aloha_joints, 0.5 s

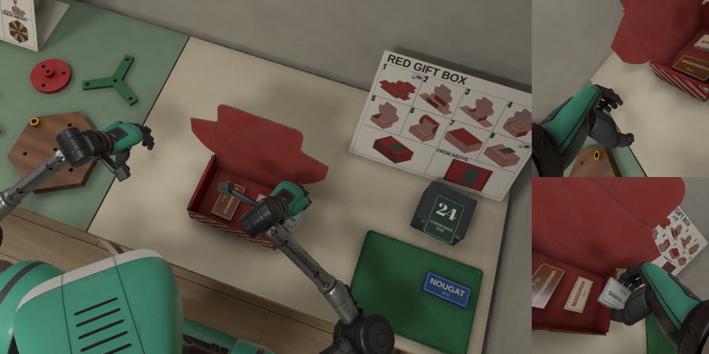R joints 62 40 -46 128 33 -112 69, 485 -141 130, -1 -1 -100, 97 -26 -1, 50, tips 14 13 124, 21 79 126, 4 79 125, -13 78 122, -28 75 110. L joints 37 56 -14 128 56 -87 25, 486 230 132, 0 0 -100, -96 28 0, 62, tips 15 -9 125, 21 -85 126, 4 -86 125, -13 -86 122, -27 -88 109. Torso joints 180. Base. Camera 91 -219 1226, 38 12 -92, 34 -94 2
[0.651, 0.972, -0.243, 2.237, 0.972, -1.520, 0.440, 0.65, 0.015, -0.009, 0.125, 0.021, -0.085, 0.126, 0.004, -0.086, 0.125, -0.013, -0.086, 0.122, -0.027, -0.088, 0.109, 1.076, 0.699, -0.805, 2.231, 0.584, -1.951, 1.200, 0.52, 0.014, 0.013, 0.124, 0.021, 0.079, 0.126, 0.004, 0.079, 0.125, -0.013, 0.078, 0.122, -0.028, 0.075, 0.110, 0.180, 0.000, 0.000, 0.000]

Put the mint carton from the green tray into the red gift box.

[0.651, 0.972, -0.243, 2.237, 0.972, -1.519, 0.440, 0.65, 0.015, -0.009, 0.125, 0.021, -0.085, 0.126, 0.004, -0.086, 0.125, -0.013, -0.086, 0.122, -0.028, -0.087, 0.109, 1.176, 0.403, -0.998, 2.045, 0.499, -1.882, 1.155, 0.37, 0.013, 0.028, 0.122, 0.020, 0.071, 0.125, 0.004, 0.073, 0.124, -0.012, 0.076, 0.122, -0.028, 0.075, 0.110, 0.180, 0.000, 0.000, 0.000]
